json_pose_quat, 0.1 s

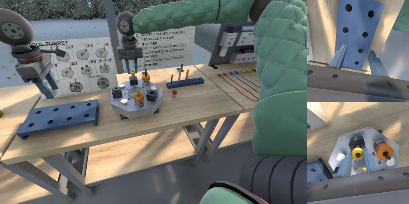R 729 -185 151, 0 0 -100, -21 -98 0, 27. L 651 153 175, 1 0 -100, -99 17 -1, 51. Base. Camera 139 -35 457, 69 -31 -66, -41 -91 0
{"right": {"position": [0.729, -0.185, 0.151], "rotation": [0.000, 0.994, -0.105, 0.002], "gripper": 0.027}, "left": {"position": [0.651, 0.153, 0.175], "rotation": [0.002, -0.646, 0.764, -0.002], "gripper": 0.051}, "base": [0.000, 0.000, 0.000]}

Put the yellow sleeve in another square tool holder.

{"right": {"position": [0.729, -0.186, 0.145], "rotation": [-0.001, 0.994, -0.105, 0.002], "gripper": 0.000}, "left": {"rotation": [0.003, -0.646, 0.764, -0.002]}}
